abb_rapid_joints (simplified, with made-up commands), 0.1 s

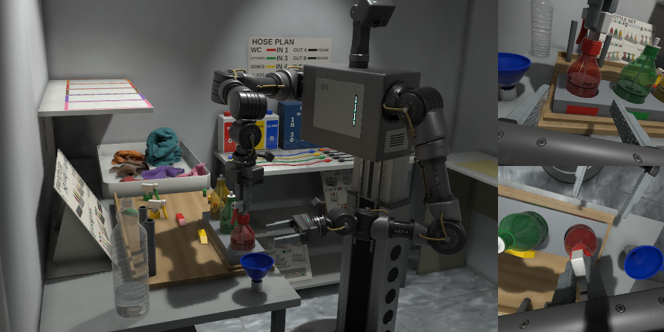R joints 94 -7 -96 71 -85 6 158, 526 38 188, 0 0 -100, -18 98 0, 14. L joints -5 24 -54 119 32 -18 5, 443 80 91, 90 -41 -14, -41 -91 -1, 88. Torso joints 804. Base. Camera 1287 1106 695, -56 -77 -29, -81 58 2
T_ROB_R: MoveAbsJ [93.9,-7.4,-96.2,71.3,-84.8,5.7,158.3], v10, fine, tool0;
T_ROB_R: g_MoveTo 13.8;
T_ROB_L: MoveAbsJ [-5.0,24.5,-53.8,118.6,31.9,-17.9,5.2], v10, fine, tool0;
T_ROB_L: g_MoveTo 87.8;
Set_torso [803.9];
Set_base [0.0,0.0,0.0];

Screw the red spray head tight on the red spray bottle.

T_ROB_R: MoveAbsJ [93.9,-7.5,-96.3,71.1,-84.8,5.8,158.2], v10, fine, tool0;
T_ROB_R: g_MoveTo 53.8;
T_ROB_L: MoveAbsJ [-4.9,24.5,-53.8,118.5,31.9,-17.9,5.3], v10, fine, tool0;
Set_base [-0.2,0.0,0.0];
